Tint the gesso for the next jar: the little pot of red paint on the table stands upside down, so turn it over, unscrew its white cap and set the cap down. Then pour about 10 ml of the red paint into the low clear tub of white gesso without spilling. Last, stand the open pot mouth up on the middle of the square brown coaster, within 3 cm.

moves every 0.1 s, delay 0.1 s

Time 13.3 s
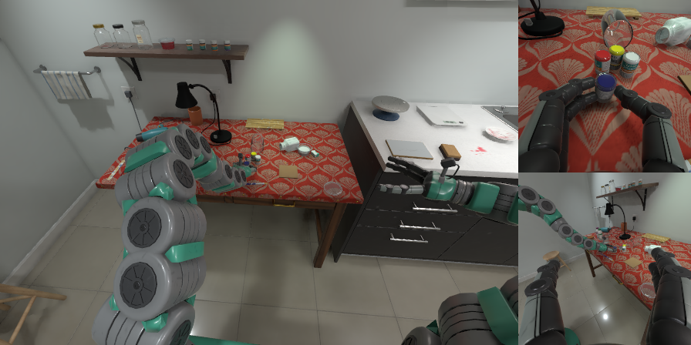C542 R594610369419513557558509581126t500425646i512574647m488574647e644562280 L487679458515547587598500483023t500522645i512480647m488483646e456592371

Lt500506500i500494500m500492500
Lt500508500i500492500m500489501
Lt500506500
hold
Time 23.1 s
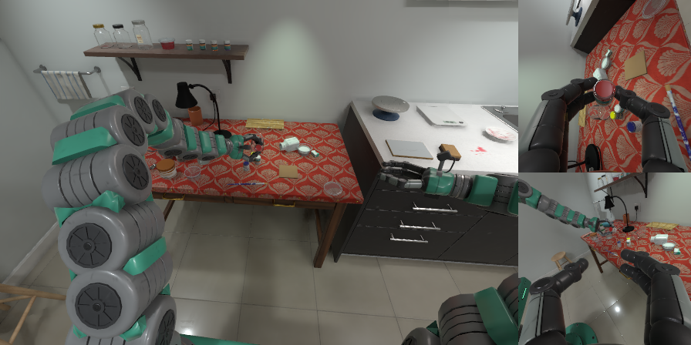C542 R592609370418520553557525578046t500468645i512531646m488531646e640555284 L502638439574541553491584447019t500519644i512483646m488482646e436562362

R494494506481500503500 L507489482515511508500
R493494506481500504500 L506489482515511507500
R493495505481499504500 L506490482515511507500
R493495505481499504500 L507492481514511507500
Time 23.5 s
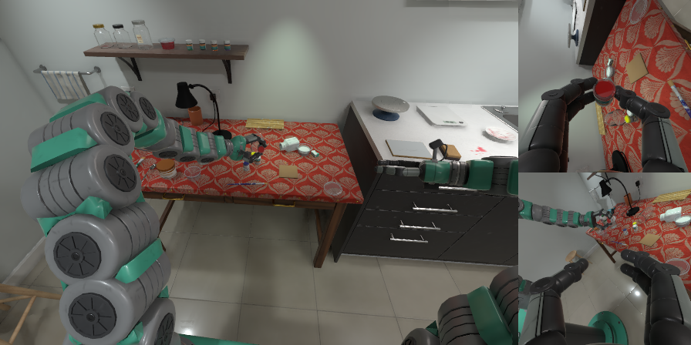C542 R589607372416530545554549568046t500468645i512531646m488531646e634546293 L505633431578539550475591469019t500519644i512483646m488482646e433559358

R493495506482499504500 L507493481514511507500
R493495506482500504500 L507492481515511507500
R493496506481500504500 L507492481516511506500e492498492
R492496505481499503500 L507492482516511506500e492499492
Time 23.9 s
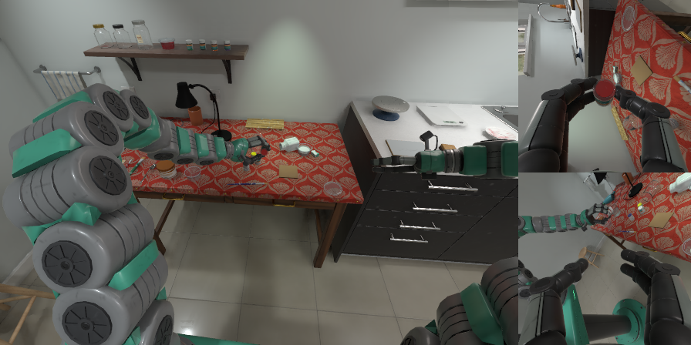C542 R586604374414537534550571550046t500468645i512531646m488531646e627540305 L508629422581536545461592497019t500519644i512483646m488482646e430557353

R492496506481500503500 L506493482515511506500e493499493
R491496505481501503500 L506494481515511506500e494499493
R488497505481501502500 L507495481516510505500e494500493
R487498506481501501500 L507496481516510505500e495501493
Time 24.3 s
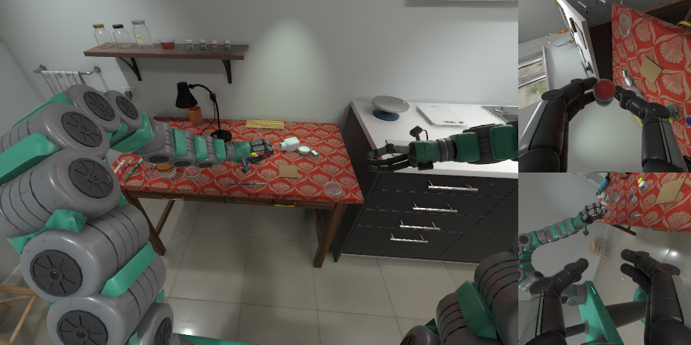C542 R583603376412541525547583531046t500468645i512531646m488531646e624538312 L510626415585534541455587521019t500519644i512483646m488482646e428556350

R486497506481502500500 L507496481516510505500
R484497505481503499500 L507495481517510505500
R482497505481504498500 L507495481517510505500
R481498506482504498500 L507496482517510505500
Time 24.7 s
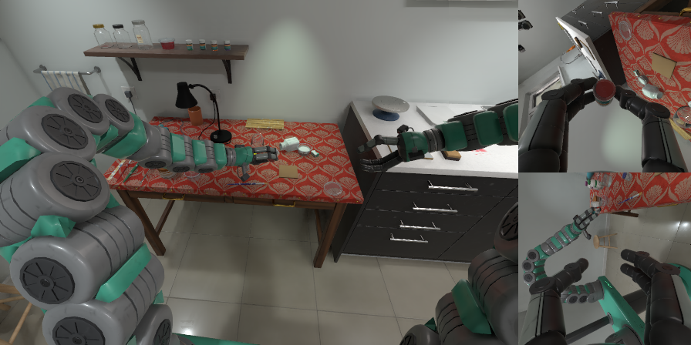C542 R577602378413546515548588505046t500468645i512531646m488531646e617536319 L514624407588530537454575547019t500519644i512483646m488482646e425557347

R480499505482504497500 L507497481517510505500
R480499505482504496500 L507497481516509504500
R479499505482504495500 L507498480516509504500
R479499506482505495500 L507498481517509504500e491508495
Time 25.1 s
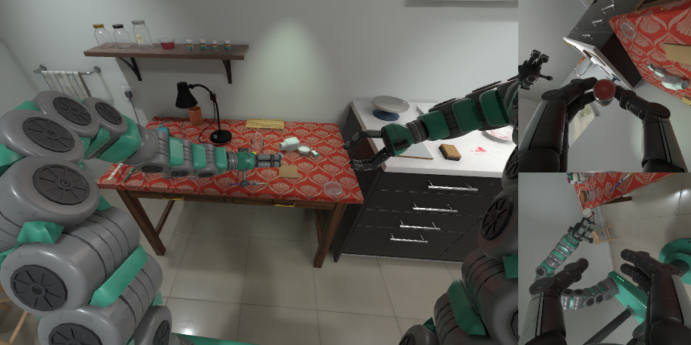C542 R569601380415553506551583479046t500468645i512531646m488531646e607534325 L516623399590528533457557570019t500519644i512483646m488482646e423558344

R478499505482505496500 L507498481518510503500
R478499505482504496500 L507498481517509503500t500474488m500524490
R478500505482504496500 L507499481517509503500
R478501505482505496500 L508498481517509503500
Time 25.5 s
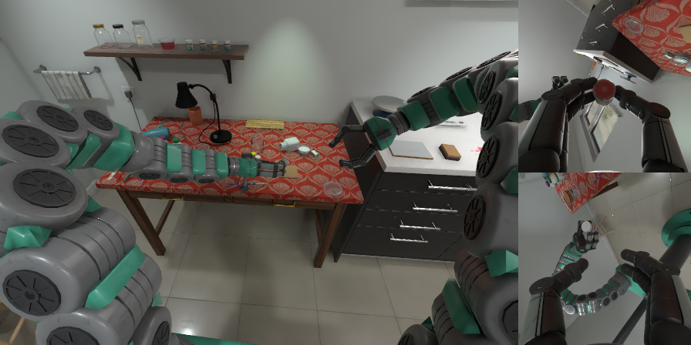C542 R560601382419559496554571455046t500468645i512531646m488531646e598533331 L519622390593525528465535587019t500519644i512483646m488482646e419561341

R474504504483505496500 L508499480517509503500
R470510502485504496500 L507499480517508502500
R470515499490502498500 L505499484515507502500
R472518496495501499500 L504499489511506502500
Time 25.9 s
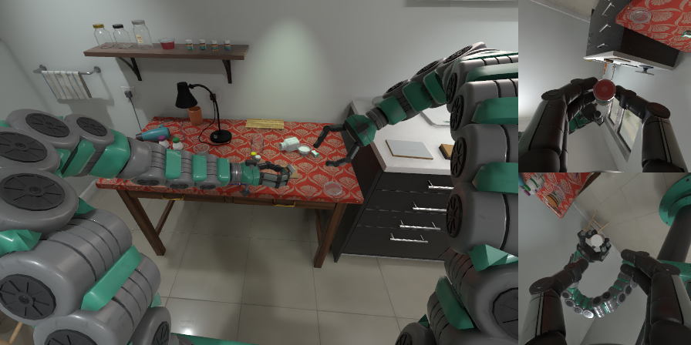C542 R549603384423562486554554436046t500468645i512531646m488531646e590535338 L523621382595522522475510596019t500519644i512483646m488482646e417564339

R478517496 L502500495506503501500
R485512497
R492506498
hold
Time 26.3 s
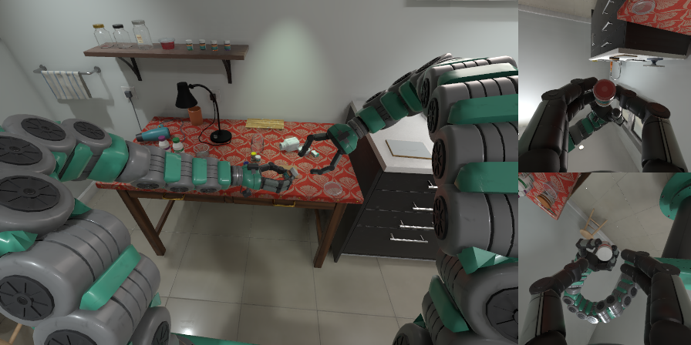C542 R539610382423562484554550433046t500468645i512531646m488531646e582537339 L524621379596521520480500598019t500519644i512483646m488482646e416566339

L500500500
hold
R499500500
R494503499
R489506498
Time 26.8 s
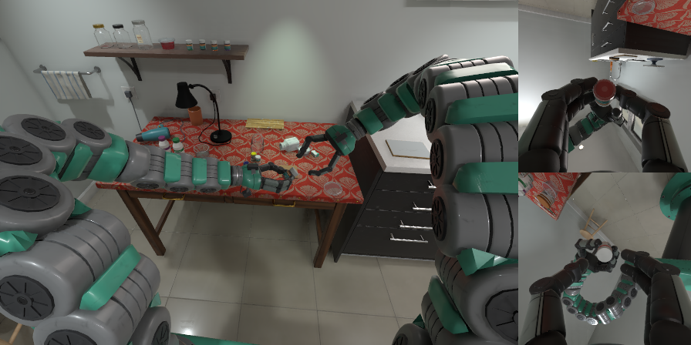C542 R539610382423562484554551433046t500468645i512531646m488531646e582537339 L524621379596521520480500598019t500519644i512483646m488482646e416566339

R486509497
R485510497
R487510497e486504500
R490508498
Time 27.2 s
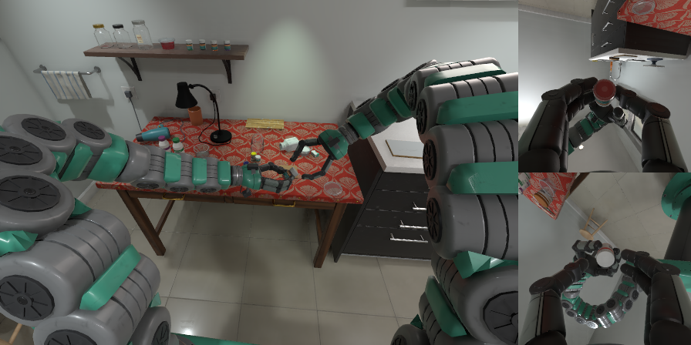C542 R532614381423562484554551433046t500468645i512531646m488531646e576538340 L524621379596521520480500598019t500519644i512483646m488482646e416566339

R495505499
hold
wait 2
Rt500505500i500495500m500495500
hold
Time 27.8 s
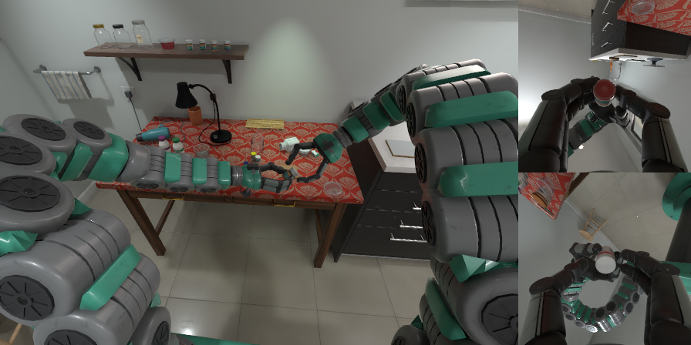C542 R531616381423562484554551433046t500468645i512531646m488531646e574539340 L524621379596521520480500598019t500519644i512483646m488482646e416566339

Rt500505500
Rt500505500i500495500m500495500
Rt500505500i500495500m500495500
Rt500505500
Rt500505500i500495500m500495500
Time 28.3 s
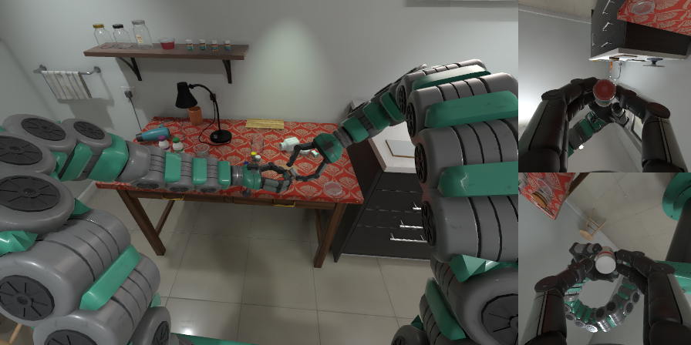C542 R531616381423562484554551433030t500476645i512523646m488523646e574539340 L524621379596521520480500598019t500519644i512483646m488482646e416566339

Rt500505500i500496500m500496500
Rt500505500i500496500m500495500
Rt500499500i500495500m500501500
Rt500499500
Rt500504499i500499500m500497499
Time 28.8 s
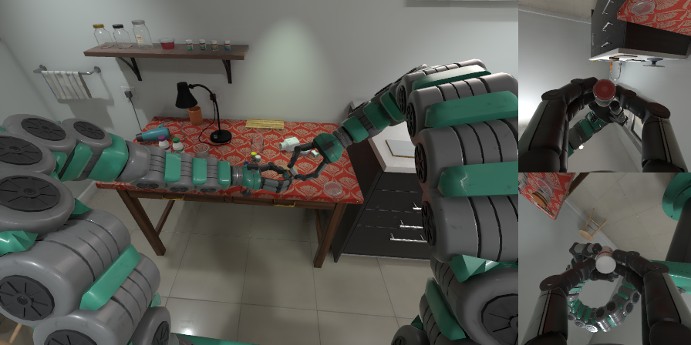C542 R531616381423562484554550433024t500479646i512518647m488521647e574539340 L524621379596521520480500598019t500519644i512483646m488482646e416566339

Rt500509498i500498499m500494499
Rt500508498m500495499
Rt500505498
Rt500505498i500496499m500495499
Rt500506498
Rt500507498i500496498m500494498
hold
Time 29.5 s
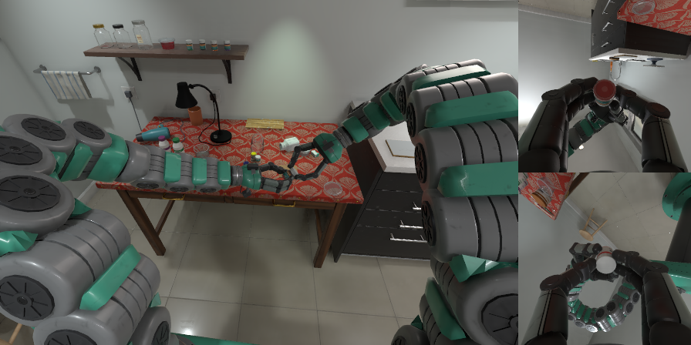C542 R531616381423562484554550433021t500481646i512518646m488520647e574539340 L524621379596521520480500598019t500519644i512483646m488482646e416566339

hold
Rt500512496i500492498m500490497
Rt500519492i500487496m500485495
Rt500522490i500485494m500482493
Rt500521491m500482494
hold
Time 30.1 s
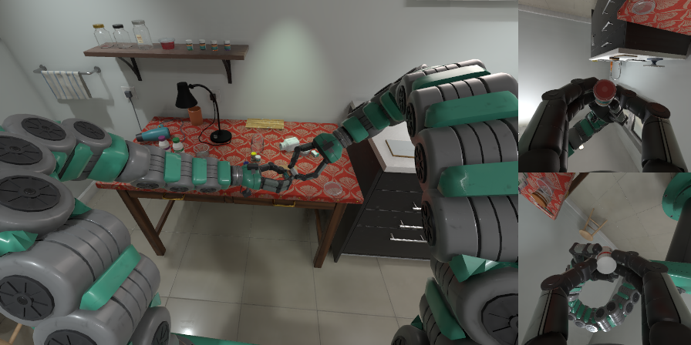C542 R531616381423562484554550433019t500482645i512517646m488520646e574539340 L524621379596521520480500598019t500519645i512483646m488482646e416565339

Ri500486495
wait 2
Lt500486495i500511496m500513496
Lt500501500i500501500m500501500
Li500499500m500499500
Lt500501500i500498500m500498500
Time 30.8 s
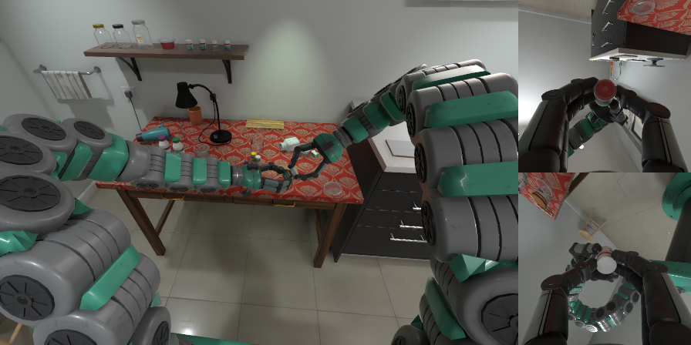C542 R531616381423562484554550433019t500482645i512517646m488520647e574539340 L524621379596521520480500598022t500521645i512483646m488481646e416565339

Lt500501499i500498500m500497500
Lt500502499i500497499m500497500
Lt500509500i500490500m500490501
Lm500488500
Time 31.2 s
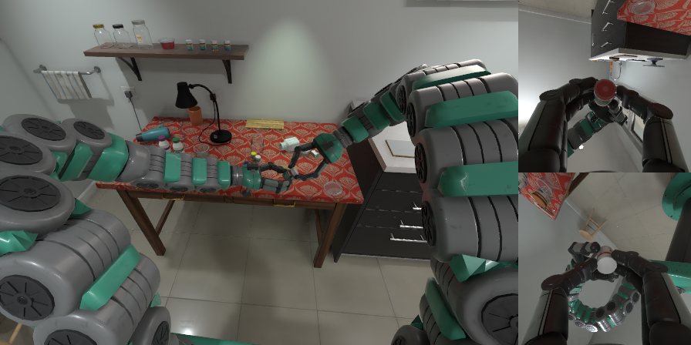C542 R531616381423562484554550433019t500483645i512517646m488520647e574539340 L524621379596521520480500598026t500523645i512480646m488480646e416566339

Lt500506501m500487501
R499500500t500521490i500483494m500478492 Lm500488501
Rt500524488i500481492m500476490 L501500500500500498500i500498500m500488501
Rt500526486i500478490m500474488 L501501499501500494500m500488502
